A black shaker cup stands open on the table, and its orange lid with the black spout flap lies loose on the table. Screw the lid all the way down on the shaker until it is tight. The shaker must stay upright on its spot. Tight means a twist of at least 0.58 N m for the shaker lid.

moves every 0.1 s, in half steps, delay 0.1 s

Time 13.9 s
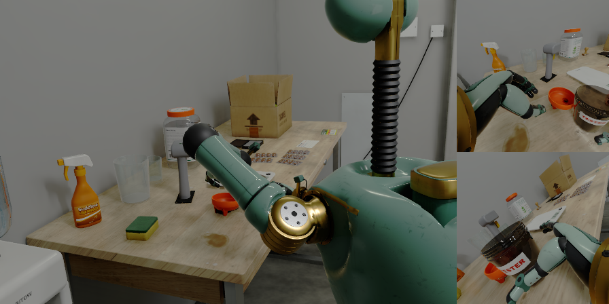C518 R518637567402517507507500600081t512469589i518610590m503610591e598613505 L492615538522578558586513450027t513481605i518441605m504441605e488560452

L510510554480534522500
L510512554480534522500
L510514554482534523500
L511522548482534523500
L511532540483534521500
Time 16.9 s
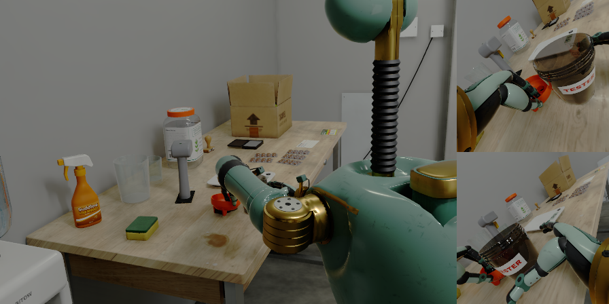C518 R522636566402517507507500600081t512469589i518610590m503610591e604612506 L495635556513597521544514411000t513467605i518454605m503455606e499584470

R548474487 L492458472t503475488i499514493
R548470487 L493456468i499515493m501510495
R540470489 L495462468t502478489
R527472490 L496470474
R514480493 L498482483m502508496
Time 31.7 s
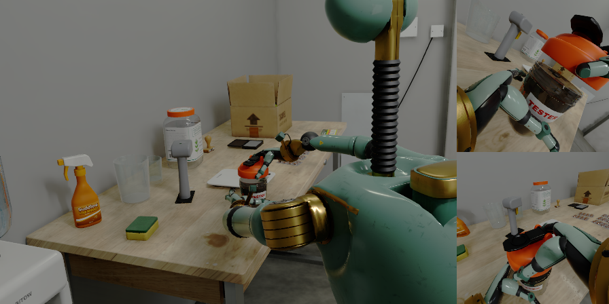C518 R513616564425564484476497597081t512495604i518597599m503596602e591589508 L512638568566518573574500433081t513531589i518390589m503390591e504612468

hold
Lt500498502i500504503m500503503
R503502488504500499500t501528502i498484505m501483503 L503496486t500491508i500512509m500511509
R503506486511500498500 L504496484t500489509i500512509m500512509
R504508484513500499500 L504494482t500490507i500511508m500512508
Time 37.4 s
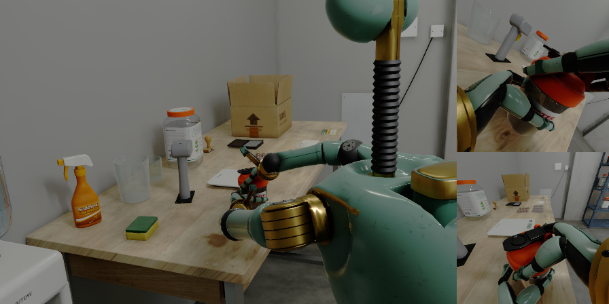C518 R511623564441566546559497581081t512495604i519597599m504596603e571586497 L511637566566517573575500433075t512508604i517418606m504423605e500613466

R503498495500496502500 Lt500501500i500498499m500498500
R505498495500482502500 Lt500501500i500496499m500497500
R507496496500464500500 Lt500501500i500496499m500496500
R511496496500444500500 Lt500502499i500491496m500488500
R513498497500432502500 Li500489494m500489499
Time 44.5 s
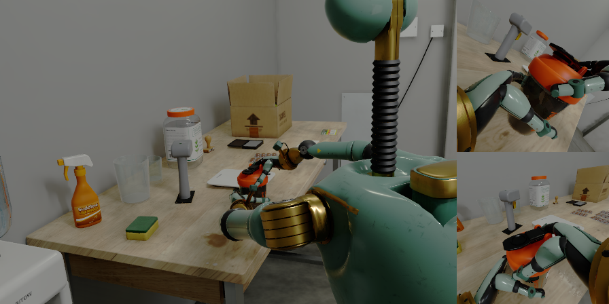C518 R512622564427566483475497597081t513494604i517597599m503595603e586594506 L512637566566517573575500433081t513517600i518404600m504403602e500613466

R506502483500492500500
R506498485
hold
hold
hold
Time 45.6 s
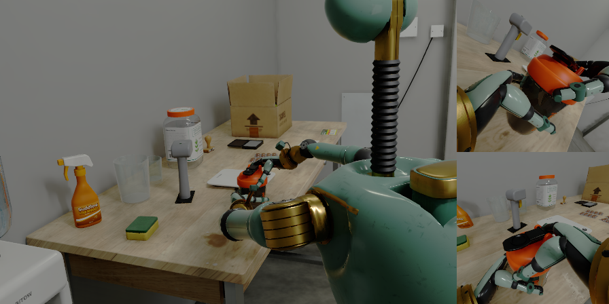C518 R512623564428566479469497595081t512494604i518597599m503596603e583594505 L512637566566517573575500433081t513511603i518410604m504410605e500613466

Lt500501500
Li500501501m500506501
Li500507501m500505500
Li500506501m500505500
Li500501500m500504500
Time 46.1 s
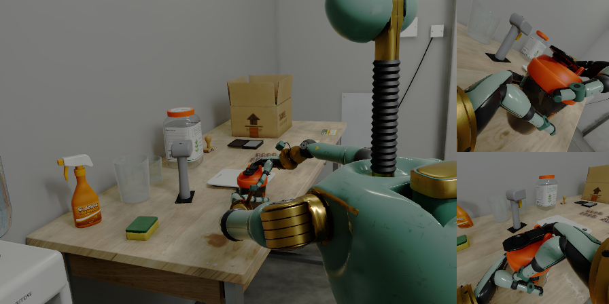C518 R512623564428566479469497595081t512494604i518597599m503596603e583594505 L511637566566517574575500433081t512513602i517417605m504418605e500613466

Li500497500m500505500
Lm500505500
Lt501496502i500503501m499500500
Lt501483504i500514502m500503500
Lt501470505i500522503m500508500
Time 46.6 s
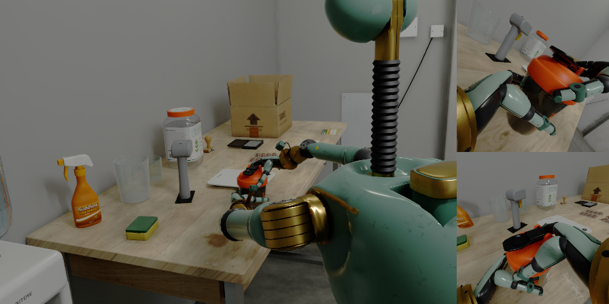C518 R512623564428566479469497595081t512494604i518597599m503596603e583594505 L511637566566517573575500433081t512512602i517416606m503420605e500613466

Lt501462504i500524501m500512499
Li499521501m500513499
Rt501527502 Li499522501m500514499
R508500485 Lt501470502
hold
R509498490500504498500
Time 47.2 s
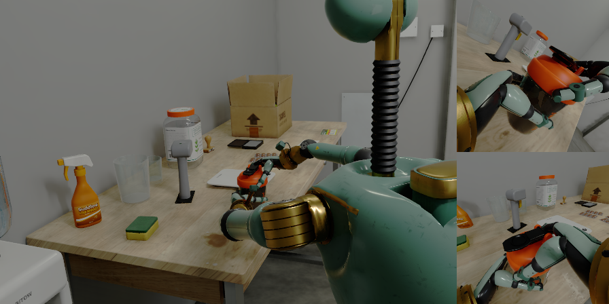C518 R512623564428566479469497595081t512495604i518597599m504596603e584594505 L512637566566517574575500433072t512505605i517420606m503421606e500613466

R506498491500512498500
R505500487500520500500
R506500483500522502500e532486514
R506500485500524502500e515480506
R503502486498528500500
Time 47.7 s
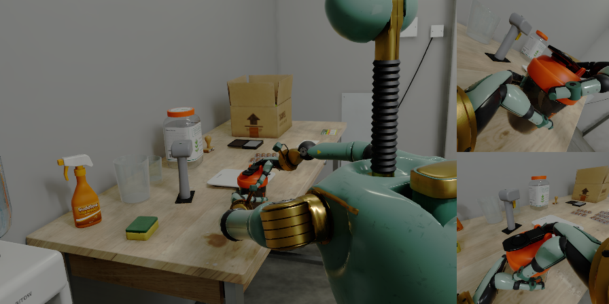C518 R512623564426566490483497599081t512495604i519597599m504596603e592590508 L512637566566517573574500433072t511505605i517420606m503421606e500613466

R501502486498530500500
R501502486498532500500t501527502i497486504
R501502488498534500500e485504494
R499502487500538500500
R496502489500556500500
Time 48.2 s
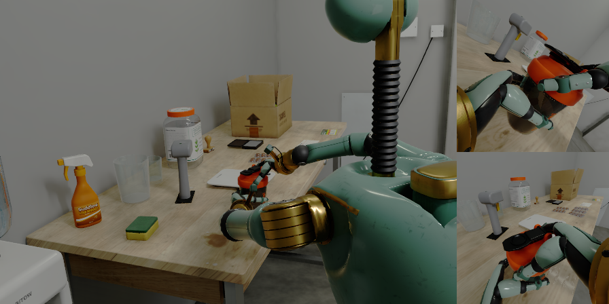C518 R512623563426567509509497600081t512495604i519597599m504596603e590585507 L512637566566517573574500433073t511506604i517420606m503421606e500613466

R496502489500572502500
R496502489500566502500
R498500489498548500500
R502500490498526501500
hold
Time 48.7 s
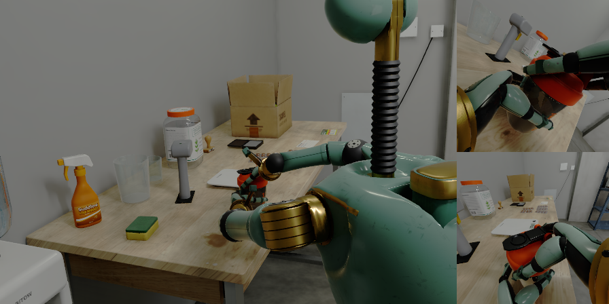C518 R511623564441566546559496581081t513495604i518597599m504596603e572588498 L511637566566517573574500433073t511506604i517420606m503421606e500613466

Lt503470502
hold
L506496491500500500500
hold
hold
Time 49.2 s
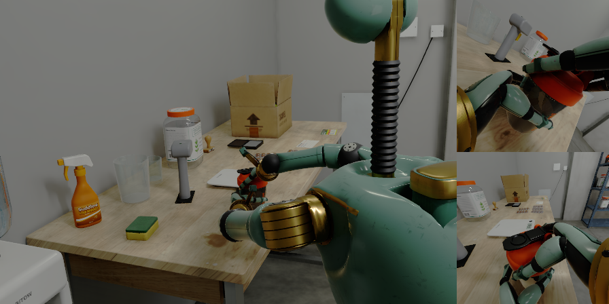C518 R511623564441566547560496580081t513495604i518597599m504596603e572588497 L511637566566517573574500433072t511505604i517420606m503421606e499613466

hold
R506500493 Lt503475502i499517501m500511499
L506494493t501490502i500507501m500505500
R506498493 Lt500501500i500499500m500499500
R506498493498498500500 Lt500502499i500498500m500498500
R508498494498480500500 Lt500502499i500497500m500496500
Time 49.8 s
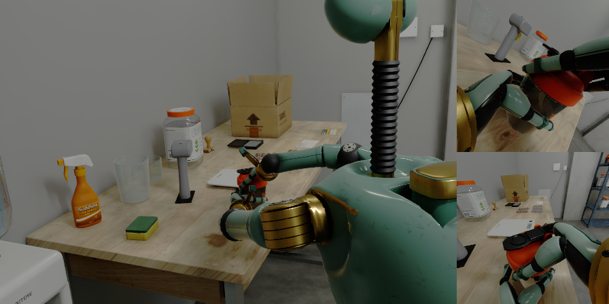C518 R511623564441566547560496580081t513495604i518597599m503596603e572589497 L511637566566517573574500433077t511509604i517419606m503420606e500613466

R512498494500460500500 Lt500503498i500497500m500496500
R515498497500440502500 Lt501508495i500488495m500485496
R515500499498428501500 L509496490t505513493i500487494
R513498499498438501500 Lt501511494i500489494
R507500497500456500500 Lt500503498i501494496
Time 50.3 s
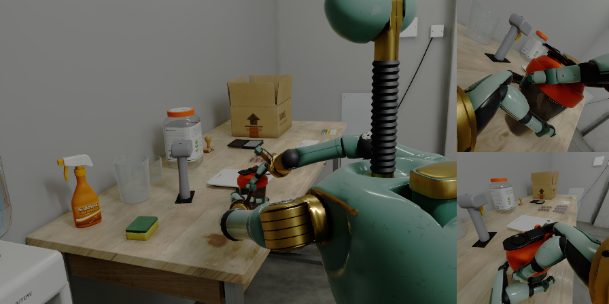C518 R512623563428566518522497597081t513495604i517597599m503596603e587584506 L512637566566517573574500433081t512517599i517409603m503408603e500613466

R503500497500464500500 Lt499497502
R503498497500466500500 Lt499495503
R505498497502468500500t499526502 Li500497498
R505498495502472500500 Lt502499501i500497498
R506498493502476500500 Lt500499501i500497498
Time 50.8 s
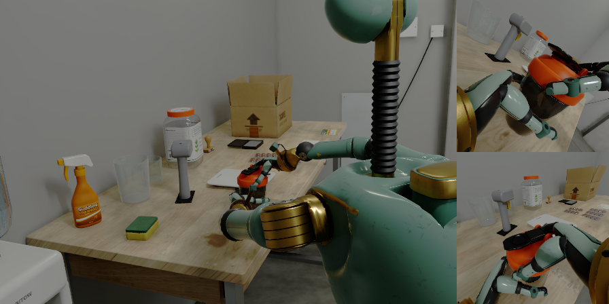C518 R512623564426566489484497599081t513495604i517597599m503596603e591591508 L511637566566517573574500433081t512518599i518406602m503404602e500613466

R506496493502478500500 Li500497498
R507500489500482500500 Lt499500500i500497498
R506504483t498526502i500486505m502480502 Li500497498
Li500497498
Li500497498
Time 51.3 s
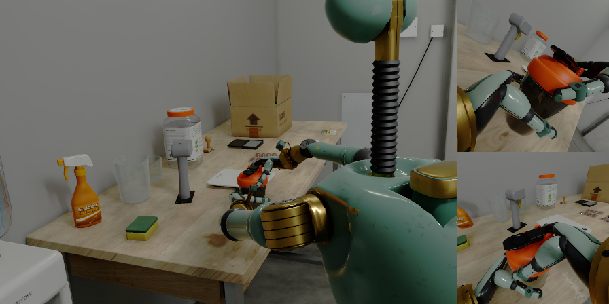C518 R512623564428566478469498595081t513494604i518597599m503596603e583594504 L511637566566517573574500433081t512517600i518406602m503404602e500613466

R509498488502500500500
hold
hold
R507498487
hold
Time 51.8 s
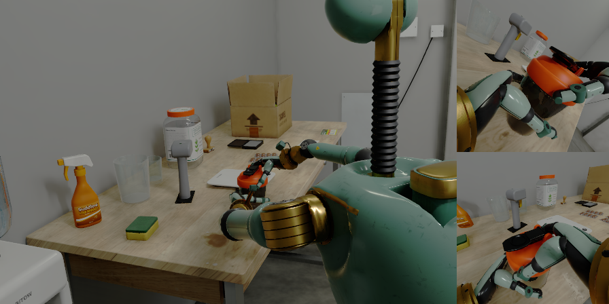C518 R512623564428566479469497595081t512494604i518597599m504596603e584595505 L511637566566517573574500433081t513517600i517406602m503404602e500613466

Lt500495502i500506502m500504502
Lt500494503i500509503m500505503
R507500487e480500489
Lt500496502i501499500m500505502
Lt500495502m500505501
Lt501500500m500505501
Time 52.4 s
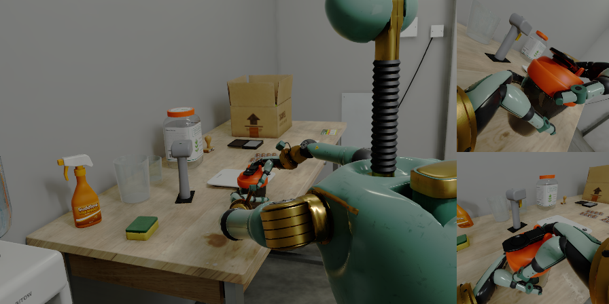C518 R512623564428566479469497595081t512494604i518596600m504595603e581594504 L511637566566517573574500433081t512512603i517414605m503410605e500613466

Rt501528502i498487504m500481502 Lm500506500
Lm500505500
Lm500505500
Lt500501500m500505500
Lm500505500
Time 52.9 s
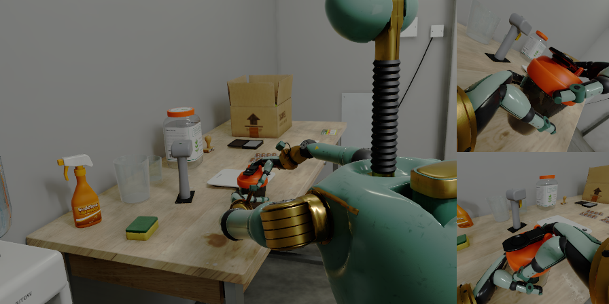C518 R512623564428566479469497595081t512494604i518596599m503595603e581594504 L511637566566517573574500433081t513512602i518412605m503417605e500613466

Lm500505500
Lt500493502i500503501m500502500
Lt500480504i499512503m500506500
Lt500468504i499520504m500510499
Lt501466502i499522503m500513499
Lt501465502i500523502m500517498
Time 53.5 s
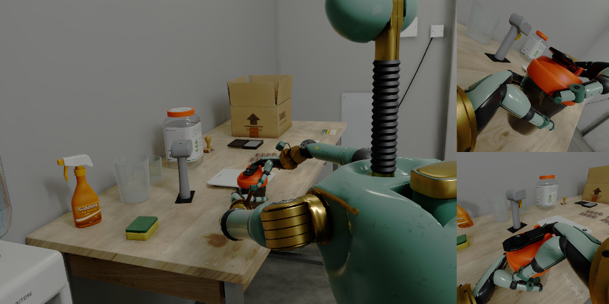C518 R512623564428566479469497595081t512494604i518596599m503595603e581594504 L511637566566517573574500433074t513506604i517417606m503421605e500613466

Li500523501
Li500520501m500517498
R507502487 Li500518501
R507500489500502500500e505504503
R506496491500510498500e534504514
R507500487500518500500
R506502485500522502500
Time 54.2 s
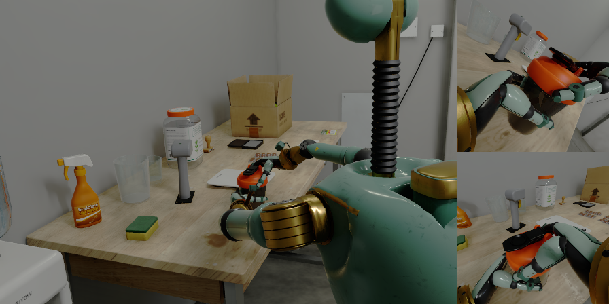C518 R512623564428567483474497596081t512494604i518596599m503595603e589594507 L511637566566517573574500433072t513505605i518420606m503421605e500613466

R504500482498522501500
R502500484498526500500
R501502486498530500500
R501504486498532500500
R499502485498534500500t502527502m500479502
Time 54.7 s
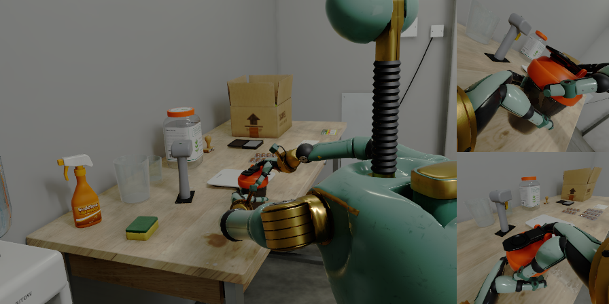C518 R512623564425566500497497600081t512495604i519597599m504596603e591586508 L512637566566517573574500433073t512506604i518420606m503421605e500613466

R499502487498534500500e479506493
R497502487498548500500
R494502488498568501500
R494500488500570502500
R496500489500554500500
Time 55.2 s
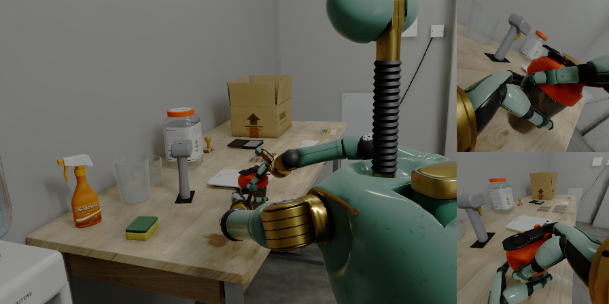C518 R512624564433566534543496590081t513495604i518597599m504596603e578587502 L512637566566517573574500433073t512506604i518420606m503421605e500613466

R498502489498534500500
hold
Lt503466502m500518498
R508500492
hold
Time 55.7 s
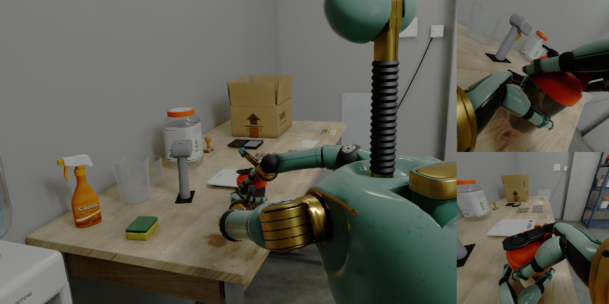C518 R511624564442566547560496580081t514495604i518597599m504596603e571589497 L511637566566517573574500433073t512506604i518420606m503421605e500613466

Lt503468502i499517501m500517498
Lt501485503i500508501m500508500
Rt499526502 Lt500501500i500499500m500499500
R506498491 Lt500502499i500498500m500498500
Lt500501499i500498500m500497500
R506500491 Lt500502498i500498500m500496500
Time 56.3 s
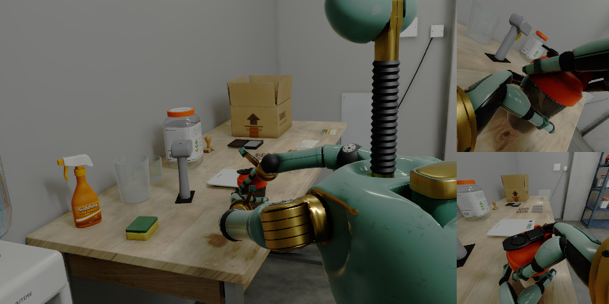C518 R511623564442566547560496580081t513495604i518597599m503596603e571589497 L511637566566517573574500433079t512510603i518416606m503419606e500613466

Lt500507496i500490495m500487497
Lt500512493i500487494m500486496
Lt500508496i500488493
Lt501502499i500492495
R506500493500500502500 Lt503497502i500496497
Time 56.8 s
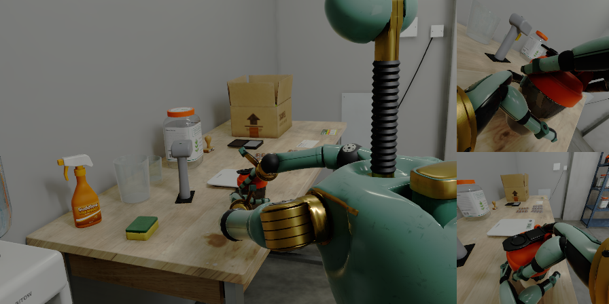C518 R511623563442566547560496580081t513494604i518597599m503596603e571589497 L511637566566517573574500433081t512520598i517405602m503404602e500613466

Lt501497502
R507498496 Lt501499501
R509498496500488500500 Lt501500500
R509498496500470500500 Lt499500500
R513498499498448501500
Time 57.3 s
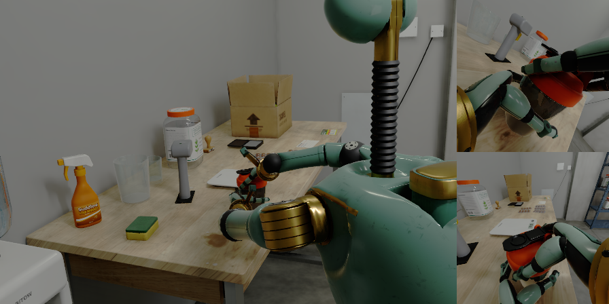C518 R511623563437566541551496586081t513494604i518597599m503595603e576587501 L511637566566517573574500433081t514517600i517406602m503404602e500613466

R514500501498428501500
R515500499500432500500
R511500498500450500500
R505500497500462500500
R503500497500466500500
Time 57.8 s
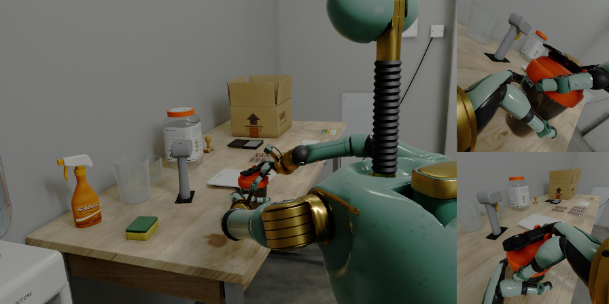C518 R512623563425566502501497600081t513494604i518597599m503595603e591585507 L512637566566517573574500433081t513517600i517406602m503404602e500613466

R503498497500468500500
R505498495502470500500
R508500494502474500500
R508498494502478500500
R506498491500480500500
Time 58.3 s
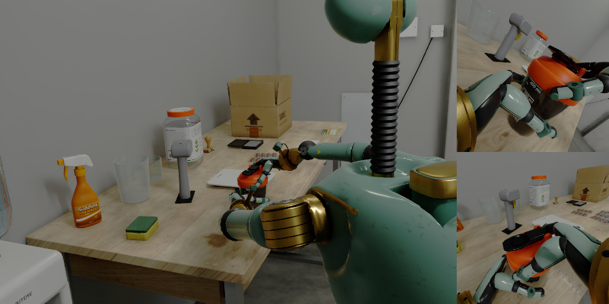C518 R513623564427566483475497597081t513494604i517597599m503595603e588594507 L511637566566517573574500433081t513517600i517406602m503404602e500613466

R504502484500486500500e442508474
Re471502485
hold
R509500488
Rt499527502i499488504m502480502
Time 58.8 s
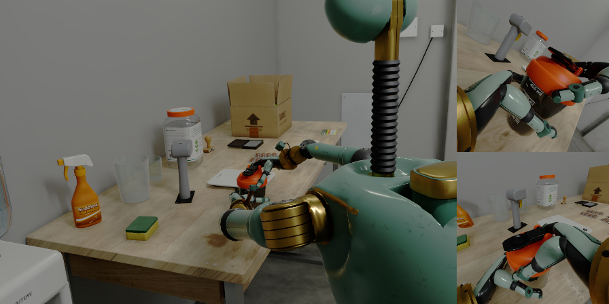C518 R512623564428566479469497595081t513494604i518597599m503595603e581594504 L511637566566517573574500433081t513517600i517406602m503404602e500613466

hold
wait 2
Rt499530501i498486504m501479502 Lt500495503i500510504m500505503
R507500487t499531501i498485504e491502494
R507502487t499532501 Lt500494503m500505503
Lt500493503i501500500m500505502
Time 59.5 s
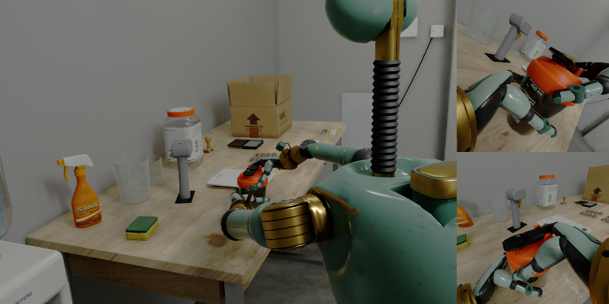C518 R512623564428566479469497595081t512495604i518596599m504595603e580594503 L511637566566517573574500433081t513514602i517413605m503408604e500613466

R507504487m501478502 Lt500498501m500505501
R507504489500502500500e509508504 Lm500505500
R506502493500512498500e539506517 Lm500504500
R505502489500520500500 Lm500505500
R506504485500524502500 Lm500505500
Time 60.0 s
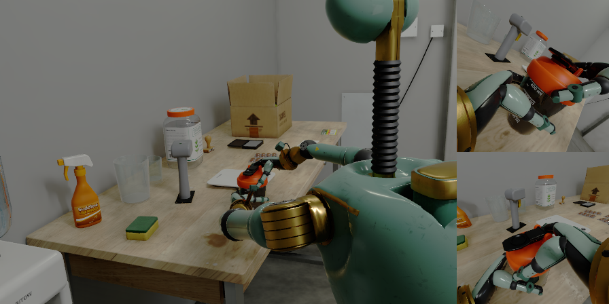C518 R512623564427567483475497597081t512494604i518596599m504595603e588594507 L511637566566517573574500433081t512512603i518412605m503415605e500613466

R505504487500528500500 Lm500505500
R503506486498530500500e502474500 Lm500505500
R502506484498534500500e492482498 Lm500505500
R501506486498538500500 Lt501498501m500500499
R499506487500538502500 Lt501485504i499508502m500503500
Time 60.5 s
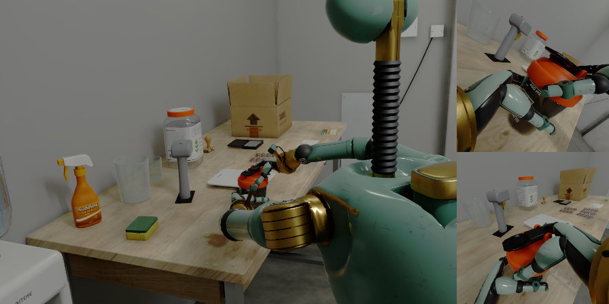C518 R512624563426567504503497600081t512495604i518597599m504596603e591586508 L512637566566517573574500433081t512513602i518413605m503421605e500613466

R498504489500534502500 Lt501470505i499517503m500508500
R498504489498530500500t501531501 Lt502457503i499525503m500513500
R500504490498528500500 Lt502459502m500512499
R500504492500526502500
R498504491500524502500
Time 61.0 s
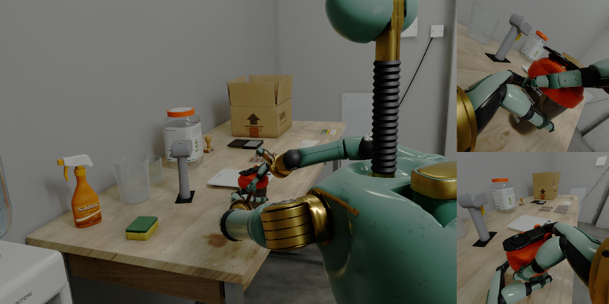C518 R512624563430566526532496595081t512495604i518597599m504596603e584586505 L511637566566517573574500433075t512508604i517418606m503423606e500613466

R498504489498524500500 Lm500511499
R498504491498524500500
R498504491498524500500
R500504492498524501500t503531501m500477502
R500504492500522502500
